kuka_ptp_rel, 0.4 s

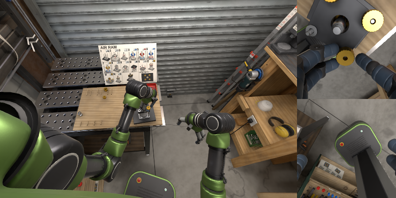R joints -12 -7 135 29 -98 143, 399 -103 188, 0 -1 -100, -50 -87 0, 110, tips 0 -64 146, 12 63 147, -12 63 147. L joints -7 2 121 17 -88 158, 491 137 163, -3 0 -100, 83 -56 -2, 22, tips 0 21 145, 12 -19 147, -12 -17 146. Torso joints 816. Base. Camera 101 21 859, 53 16 -83, 29 -96 0

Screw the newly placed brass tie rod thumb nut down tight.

R: PTP_REL {A1 -1.23, A2 1.00, A3 -0.23, A4 -0.33, A5 -0.43, A6 0.89}
R: GRIP(110.0)
L: PTP_REL {A1 -0.02, A2 0.27, A3 0.30, A4 -0.02, A5 -0.52, A6 0.19}
L: GRIP(29.0)
L: SET_thumb({thumb_x 0.0, thumb_y 0.5, thumb_z 1.0})
L: SET_index({index_x 0.0, index_y -2.5, index_z 0.0})
L: SET_middle({middle_x 0.0, middle_y -4.2, middle_z -0.1})
